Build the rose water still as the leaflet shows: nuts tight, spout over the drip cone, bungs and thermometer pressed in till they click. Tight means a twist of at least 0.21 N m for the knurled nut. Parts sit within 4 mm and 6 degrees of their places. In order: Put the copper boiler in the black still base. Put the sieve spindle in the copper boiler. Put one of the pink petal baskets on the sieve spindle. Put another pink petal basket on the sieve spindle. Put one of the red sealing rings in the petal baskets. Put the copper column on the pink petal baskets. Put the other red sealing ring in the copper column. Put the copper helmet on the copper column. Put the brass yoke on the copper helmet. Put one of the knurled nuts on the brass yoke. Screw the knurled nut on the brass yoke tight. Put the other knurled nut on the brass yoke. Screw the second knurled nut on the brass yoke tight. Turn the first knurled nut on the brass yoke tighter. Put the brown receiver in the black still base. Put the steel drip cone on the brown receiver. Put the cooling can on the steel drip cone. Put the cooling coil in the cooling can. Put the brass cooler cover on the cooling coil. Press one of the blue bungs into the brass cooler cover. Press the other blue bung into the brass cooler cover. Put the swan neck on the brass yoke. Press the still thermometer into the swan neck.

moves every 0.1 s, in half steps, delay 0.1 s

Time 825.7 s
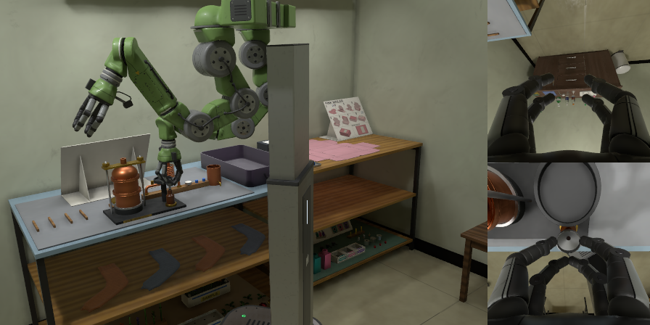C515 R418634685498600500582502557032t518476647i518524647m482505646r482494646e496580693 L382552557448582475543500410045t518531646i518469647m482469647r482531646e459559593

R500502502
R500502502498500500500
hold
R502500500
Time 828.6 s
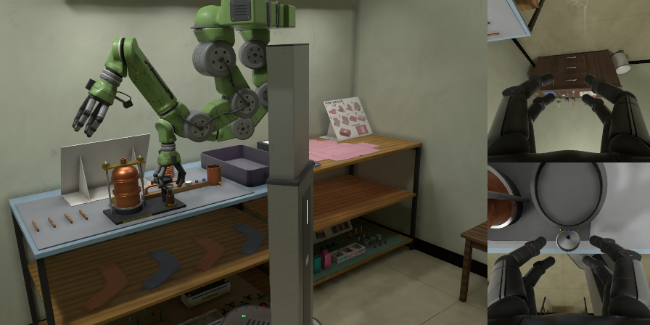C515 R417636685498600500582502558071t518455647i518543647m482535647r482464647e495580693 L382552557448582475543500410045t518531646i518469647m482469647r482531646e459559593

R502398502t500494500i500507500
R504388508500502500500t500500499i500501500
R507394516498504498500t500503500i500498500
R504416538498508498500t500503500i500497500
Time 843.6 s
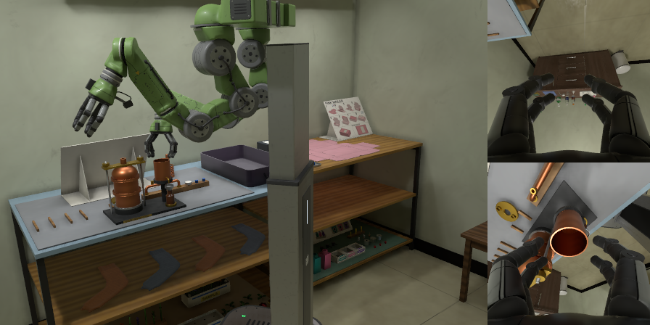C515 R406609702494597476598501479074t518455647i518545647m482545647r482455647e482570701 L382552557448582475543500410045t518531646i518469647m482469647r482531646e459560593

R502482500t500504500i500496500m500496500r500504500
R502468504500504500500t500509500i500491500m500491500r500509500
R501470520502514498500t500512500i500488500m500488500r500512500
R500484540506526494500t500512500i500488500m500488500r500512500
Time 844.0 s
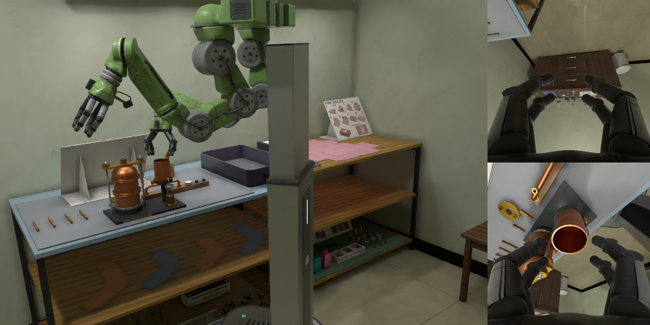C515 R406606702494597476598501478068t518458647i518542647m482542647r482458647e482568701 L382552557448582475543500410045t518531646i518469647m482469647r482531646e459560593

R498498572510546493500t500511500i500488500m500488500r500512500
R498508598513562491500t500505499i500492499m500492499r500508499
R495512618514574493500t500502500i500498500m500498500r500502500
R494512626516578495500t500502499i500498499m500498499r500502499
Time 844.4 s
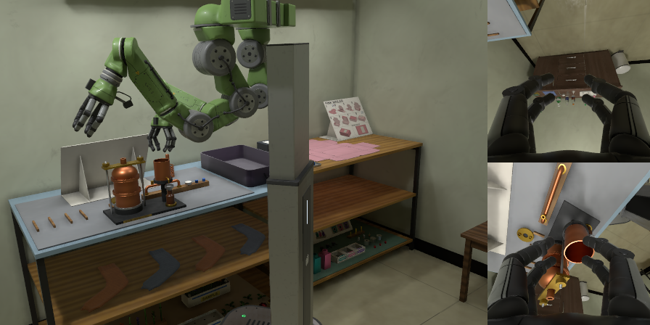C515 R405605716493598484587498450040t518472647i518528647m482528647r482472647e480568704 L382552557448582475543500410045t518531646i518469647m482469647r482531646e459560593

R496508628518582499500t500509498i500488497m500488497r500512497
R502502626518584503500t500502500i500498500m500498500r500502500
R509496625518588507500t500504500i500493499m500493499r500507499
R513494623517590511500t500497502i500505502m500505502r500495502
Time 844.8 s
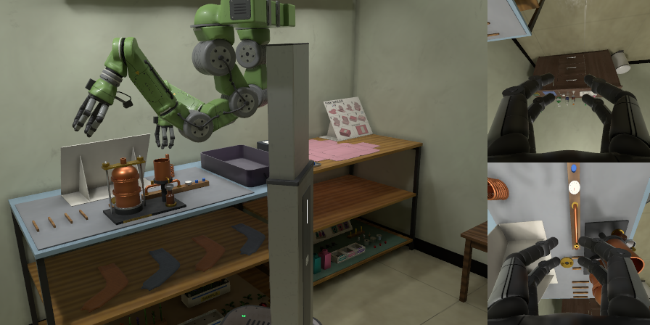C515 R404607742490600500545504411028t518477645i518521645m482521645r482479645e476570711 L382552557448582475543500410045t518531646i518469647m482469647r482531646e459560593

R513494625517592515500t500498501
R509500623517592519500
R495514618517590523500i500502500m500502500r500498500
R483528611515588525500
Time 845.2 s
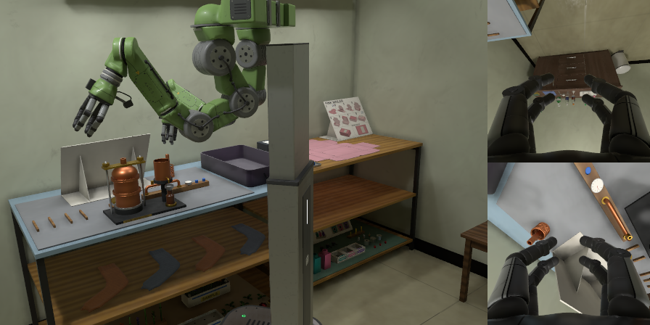C515 R406606768487597518482516403035t518475647i518525647m482525647r482475647e474572717 L383552557448582475543500410045t518531646i518469647m482469647r482531646e459560593

R472538604514584529500
R466544598514580533500
R462548592512574535500
R463546588512566535500
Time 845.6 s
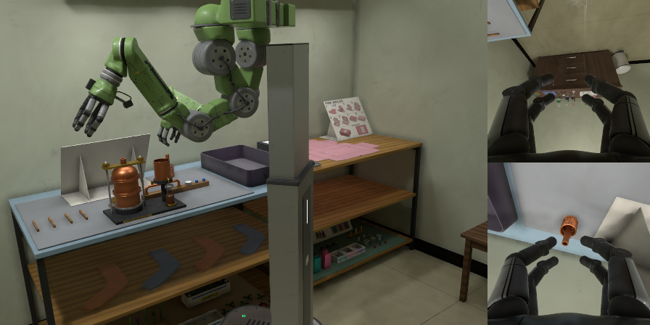C515 R400614791486593535427514433036t518474647i518526647m482526647r482474647e470572724 L382552557448582475543500410045t518531646i518469647m482469647r482531646e459560593

R468538568510550529500
R475528545507532520500
R487514521503516512500
hold
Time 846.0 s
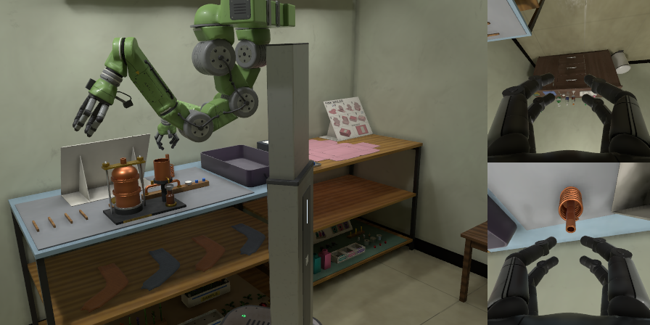C515 R393622806485588546406502465036t518474647i518526646m482526647r482474647e464568730 L382552557448582475543500410045t518531646i518469647m482469647r482531646e459560593

R500498496502500502500
hold
R500498498
hold
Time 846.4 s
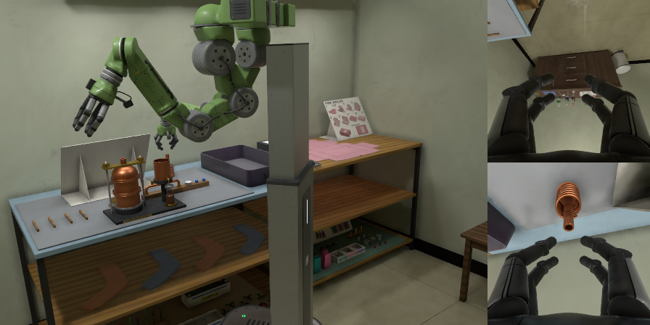C515 R393623807484587547405500467036t518474647i518526646m482526647r482474647e464568730 L383552557448582475543500410045t518531646i518469647m482469647r482531646e459560593

hold
hold
hold
R502498498
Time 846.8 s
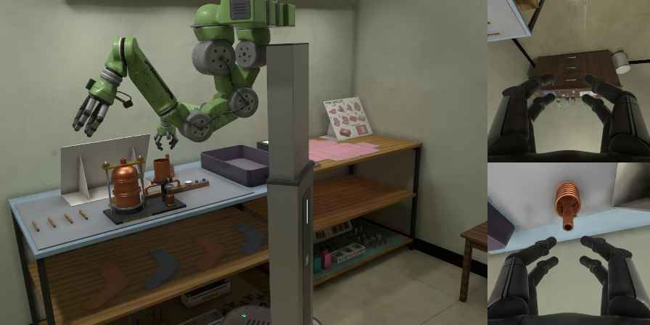C515 R393623807484587547406500467036t518474647i518526646m482526647r482474647e464568730 L382552557448582475543500410045t518531646i518469647m482469647r482531646e459560593

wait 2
R502522502
R502542506
R504554506
R502544504
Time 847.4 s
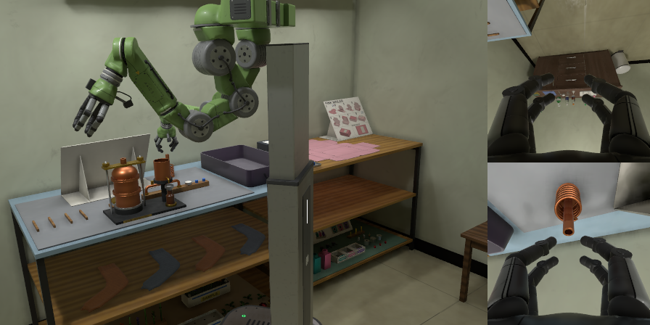C515 R393627807484587547406500467036t518474647i518526646m482526647r482474647e464568730 L383552557448582475543500410045t518531646i518469647m482469647r482531646e459560593

R502530500
hold
hold
hold
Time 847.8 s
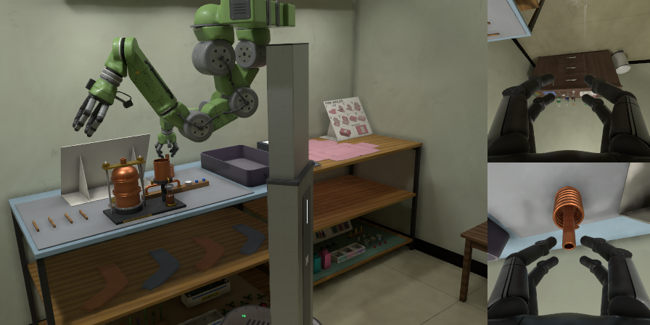C515 R392634808484587547406500467036t518474647i518526646m482526647r482474647e463567731 L382552557448582475543500410045t518531646i518469647m482469647r482531646e459560593

hold
R502498496t500503500i500497500m500497500r500503500
Rt500506500i500495500m500495500r500505500
hold
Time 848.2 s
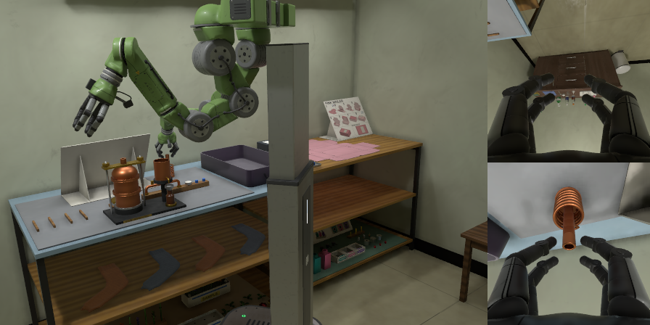C515 R392634808483587547406500467035t518475647i518526646m482526647r482474647e463567731 L383552557448582475543500410045t518531646i518469647m482469647r482531646e459560593

Rt500506500i500495500m500495500r500505500
Rt500505500i500495500m500495500r500505500
R502498500t500505500i500495500m500495500r500505500
Rt500505500i500495500m500495500r500505500
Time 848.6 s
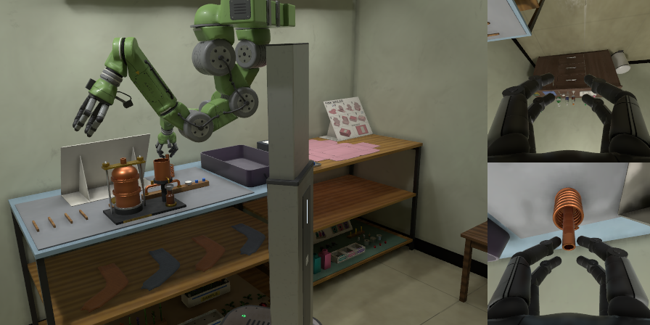C515 R392634808484587547406500467021t518482647i518520646m482520647r482480647e463567731 L382552557448582475543500410045t518531646i518469647m482469647r482531646e459560593

Rt500501500i500495500m500495500r500505500
Ri500500499m500495500r500505500
Ri500500499m500495500r500505500
Rm500495500r500505500
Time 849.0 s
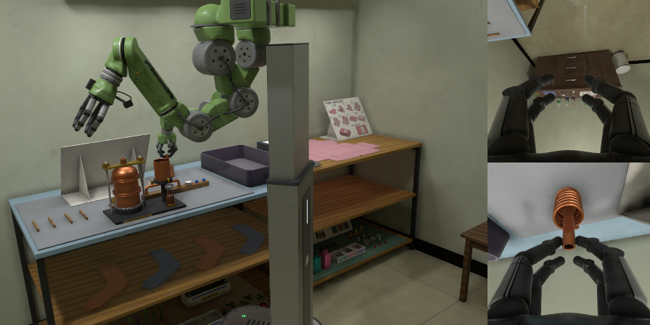C515 R392634808483587547406500467017t518484647i518517647m482514647r482486647e463567731 L383552557448582475543500410045t518531646i518469647m482469647r482531646e459560593

Rm500495500r500505500
Ri500501500m500495500r500505500
Rm500495500r500505500
Rt500504499i500497500m500497499r500503499
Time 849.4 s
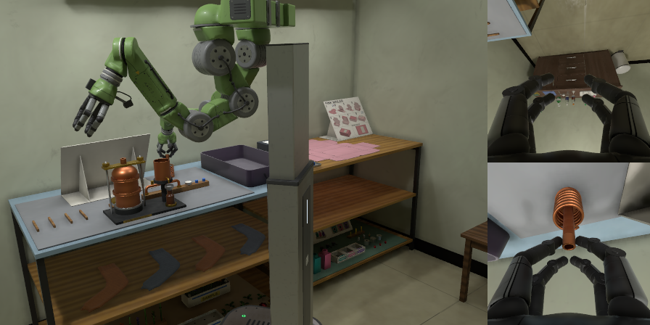C515 R392634808484587547406500467018t518484647i518518646m482509647r482492647e463567731 L382552557448582475543500410045t518531646i518469647m482469647r482531646e459560593

Rt500507497i500491497m500493496r500507496
Ri500492497m500494496r500506496
Rt500507498i500492498m500493497r500507497
hold
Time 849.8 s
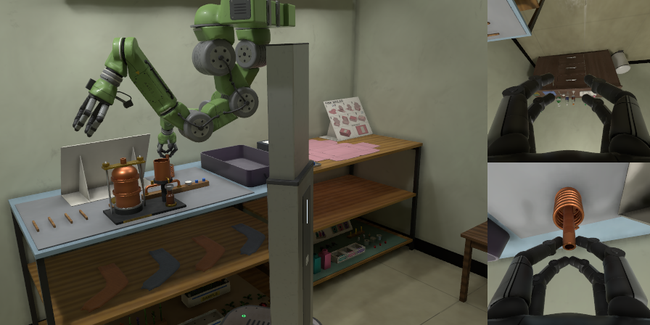C515 R392634808484587547406500467015t518486646i518517646m482506646r482494646e463567731 L382552557448582475543500410045t518531646i518469647m482469647r482531646e459560593

R502496498
R502480498i500492497
R500458498
R498422498
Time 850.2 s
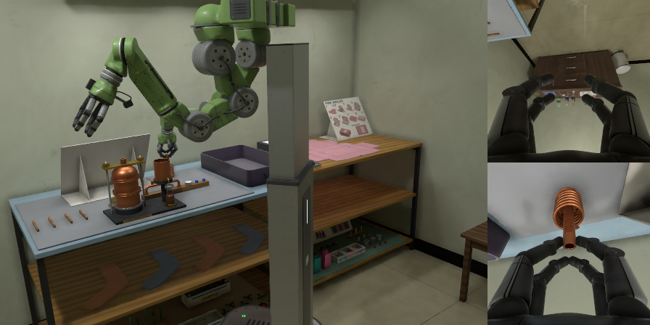C515 R393633808484587547406500467012t518488646i518516646m482506646r482494646e463567731 L382552557448582475543500410045t518531646i518469647m482469647r482531646e459560593

R500398494t500503499i500495499m500491497r500508497
R503390482500498500500t500503499i500495499m500490496r500510496
R506396464500494500500t500498502i500504503m500499501r500501501
R502524506500502500500t500501502i500501503m500498500r500502500
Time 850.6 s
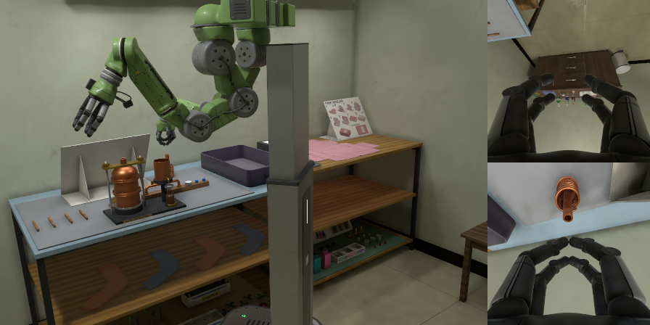C515 R392615806483586547406499466000t518493645i518508644m482506646r482494646e464568730 L382552557448582475543500410045t518531646i518469647m482469647r482531646e459560593

Rm500498500
Rt500504500i500497501
Ri500495500
Ri500495500
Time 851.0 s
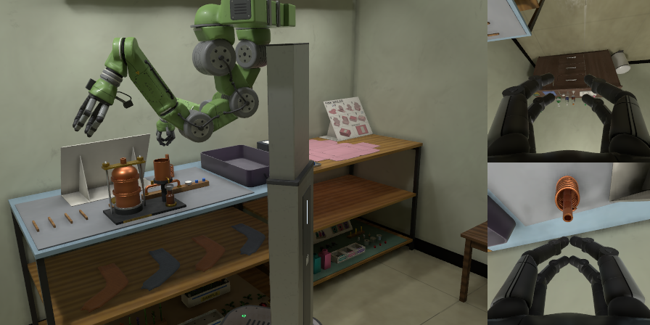C515 R392617807483586547406499467000t518494647i518509647m482507647r482493647e464567730 L382552557448582475543500410045t518531646i518469647m482469647r482531646e459560593

R502500496t500499500i500498499m500498499r500501499
R502512498t500493501i500505500m500505500r500495500
R498526500t500485500i500514500m500514500r500486500
R498536502t500482500i500518500m500519500r500482500
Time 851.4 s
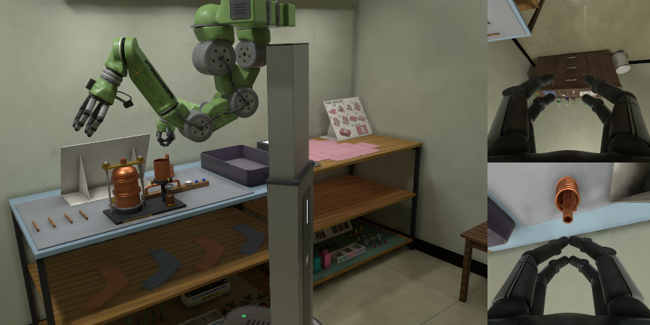C515 R392619807483586547406499467000t518492647i518508647m482507647r482492647e464567730 L383551557448582475543500410045t518531646i518469647m482469647r482531646e459560593

R498538504
R500542502m500509499
R500542502
R502542500
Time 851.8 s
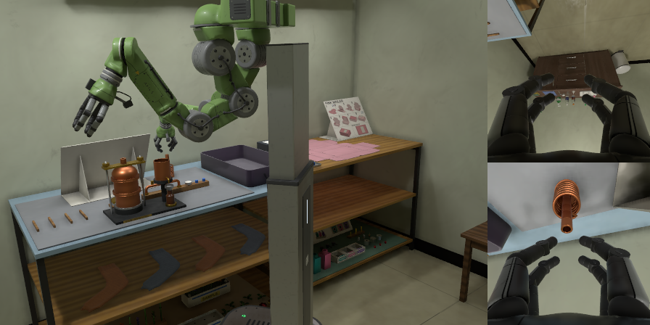C515 R391627808483587547405500467034t518475647i518525647m482525647r482476647e463567731 L382552557448582475543500410045t518531646i518469647m482469647r482531646e459560593

R502534500
R502520498
R502506498
hold
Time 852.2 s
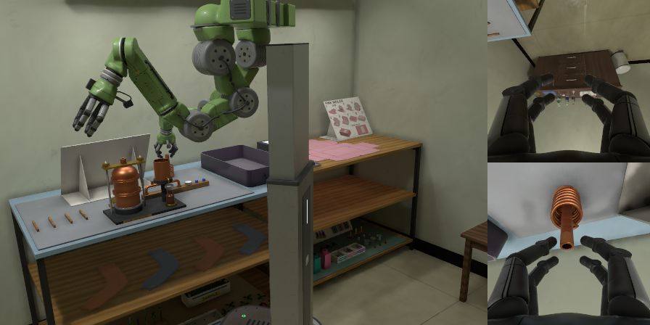C515 R391634808483587547405500467035t518474647i518526647m482526646r482474647e462566732 L383552557448582475543500410045t518531646i518469647m482469647r482531646e459560593

hold
hold
R506496494500498498500t500505500i500495500m500497501r500505500
R510494493t500506500i500494500m500495501r500506500
R508494494t500506500m500495500r500506500
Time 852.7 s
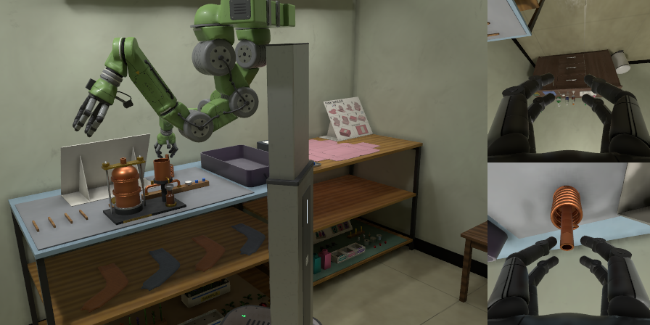C515 R391634808483587547406500467034t518475647i518525647m482526647r482475647e462566731 L382552557448582475543500410045t518531646i518469647m482469647r482531646e459560593

Rt500506500i500494500m500494500r500506500
R502496498t500506500i500494500m500494500r500506500
R502498498t500506500i500494500m500494500r500506500
Rt500506500i500497500m500494500r500506500
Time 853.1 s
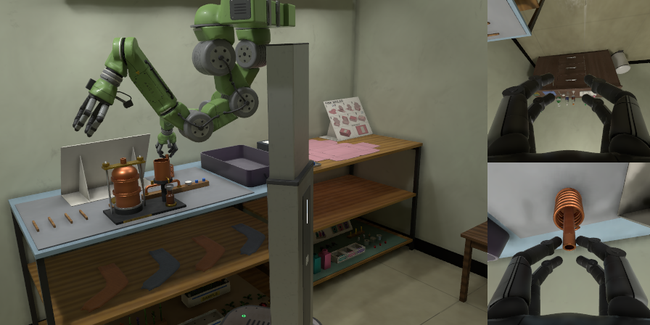C515 R392634807484587547406500466019t518483647i518518647m482519647r482482647e463567731 L383552557448582475543500410045t518531646i518469647m482469647r482531646e459560593

R504498498t500501499i500499499m500494499r500506499
Rm500494499r500506499
Rm500494500r500506500
Rm500495500r500505500
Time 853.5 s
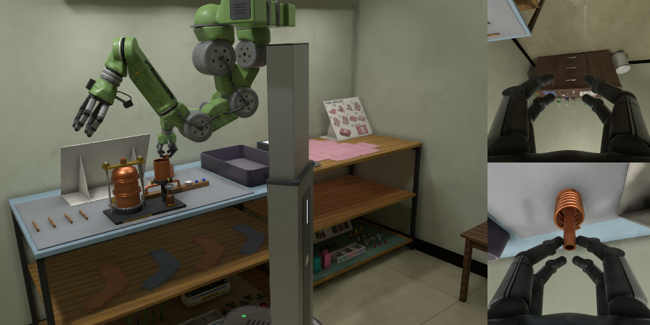C515 R393634807484587547406500466018t518485647i518518647m482512647r482489647e463568730 L383552557448582475543500410045t518531646i518469647m482469647r482531646e459560593

Rm500495500r500505500
Rm500499499r500502499
R502498498t500507497i500489496m500491495r500509495
Rt500514494i500480492m500482490r500518490
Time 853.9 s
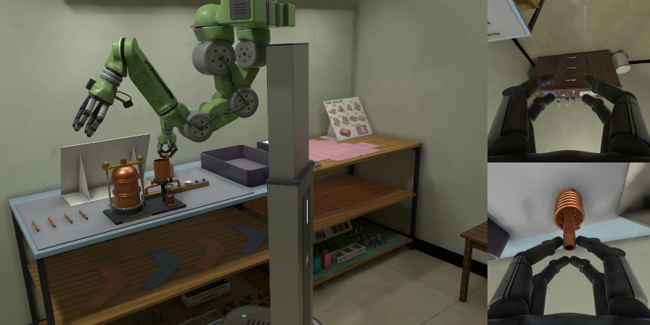C515 R393634807484587547406500466018t518485647i518518647m482508647r482494647e463568731 L382552557448582475543500410045t518531646i518469647m482469647r482531646e459560593

Rt500518492i500474488m500477487r500523486
Ri500476489r500522487
hold
Rr500521488
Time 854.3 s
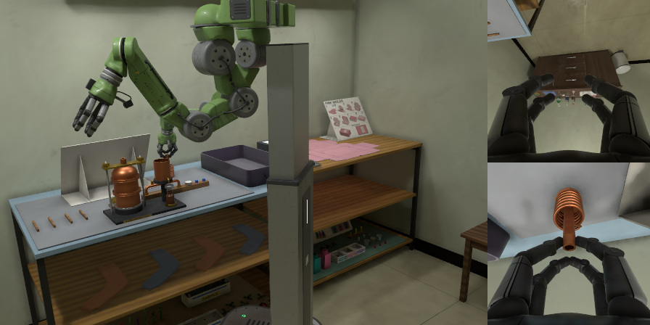C515 R393634807484587547406500466013t518487646i518516646m482506645r482496645e463568730 L382552557448582475543500410045t518531646i518469647m482469647r482531646e459560593

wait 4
R502494498
hold
hold
hold
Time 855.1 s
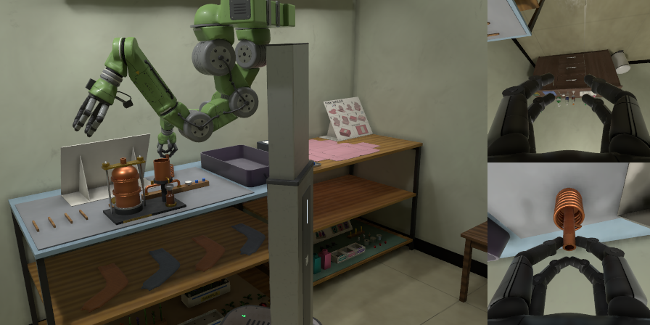C515 R393634807484587547406500466013t518487646i518516646m482506645r482496645e463568730 L382552557448582475543500410045t518531646i518469647m482469647r482531646e459560593

R502476498
R500450498
R500412496
R505386490
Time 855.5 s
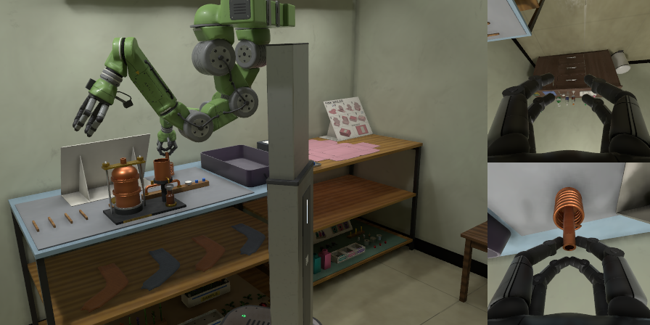C515 R392629807483587547406500466013t518487646i518516646m482506645r482496645e464568730 L382552557448582475543500410045t518531646i518469647m482469647r482531646e459560593

R508378474500496500500
R509390454498490500500
R509410424498484498500
R510426398498478498500
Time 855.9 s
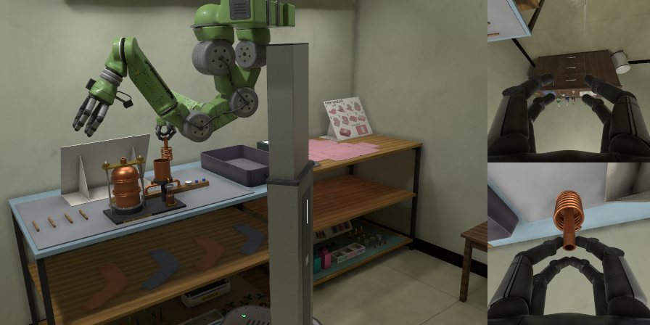C515 R393607802481586547407500463013t518487646i518516646m482506645r482496645e466569727 L383552557448582475543500410045t518531646i518469647m482469647r482531646e459560593

R513442381498474498500
R514448375498474498500
R512450370496476498500
R512450368496478498500
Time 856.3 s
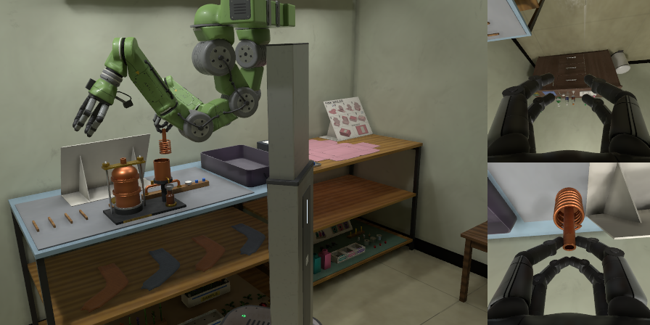C515 R395594780474587543415500448013t518487646i518516646m482506645r482496645e471573717 L382552557448582475543500410045t518531646i518469647m482469647r482531646e459560593

R512452368496480498500
R512456368496482498500
R514460371498482498500
R514466371498478498500
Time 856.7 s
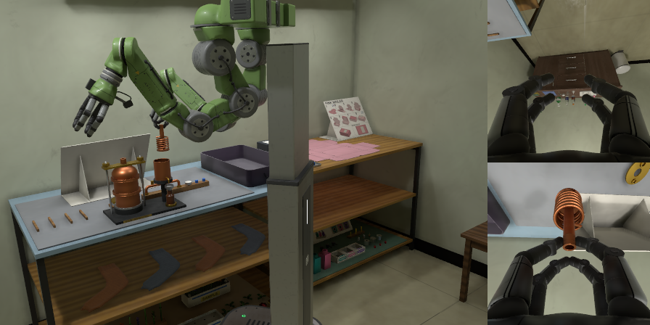C515 R398584753468587537423499436013t518487646i518516646m482506645r482496645e476574707 L382552557448582475543500410045t518531646i518469647m482469647r482531646e459560593

R516470369498472498500
R518474369498466498500
R518484369500460500500
R518492373500456502500
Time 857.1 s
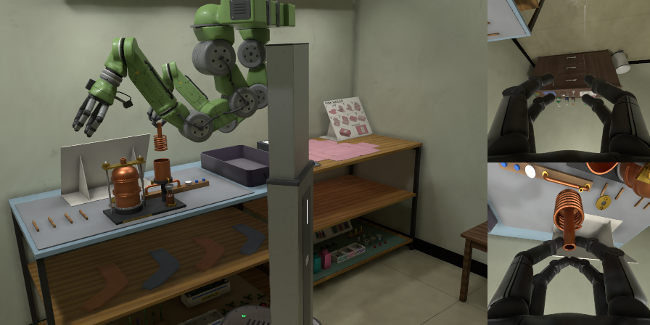C515 R400578726462587531436500423013t518487646i518516646m482506645r482496645e481574698 L382552557449582475543500410045t518531646i518469647m482469647r482531646e459560593

R514500395500462502500
R511508424500474500500
R506522460500484500500
R505530486
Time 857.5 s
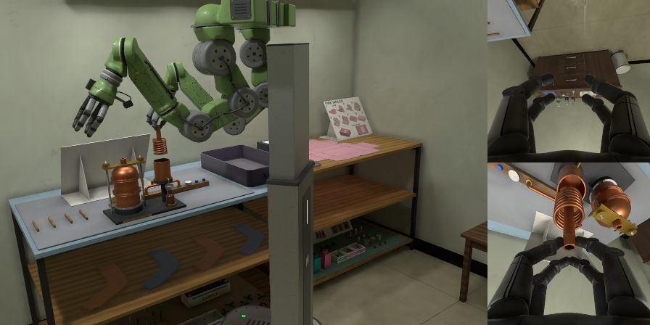C515 R403577704455586522458500409013t518487646i518516646m482506645r482496645e487576693 L383552557448582475543500410045t518531646i518469647m482469647r482531646e459560593

R504522498
hold
hold
hold
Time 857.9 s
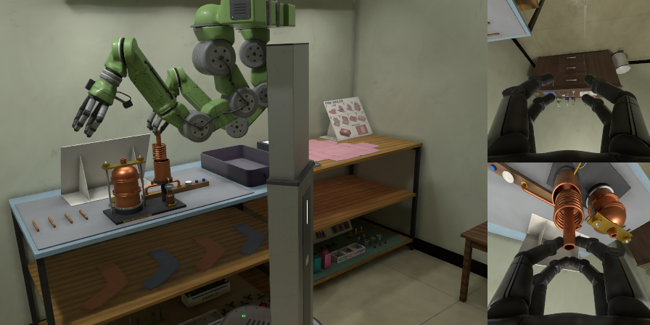C515 R403582702454586520460500408013t518487646i518516646m482506645r482496645e490578693 L382552557448582475543500410045t518531646i518469647m482469647r482531646e459560593

hold
hold
hold
hold
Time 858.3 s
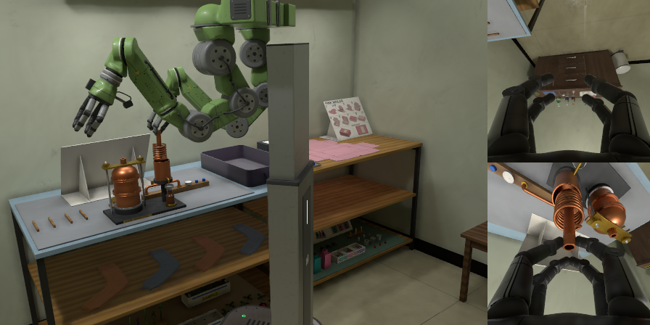C515 R403582702454586520460500408013t518487646i518516646m482506645r482496645e490578693 L382552557448582475543500410045t518531646i518469647m482469647r482531646e459560593

hold
R504500502
hold
R504500502
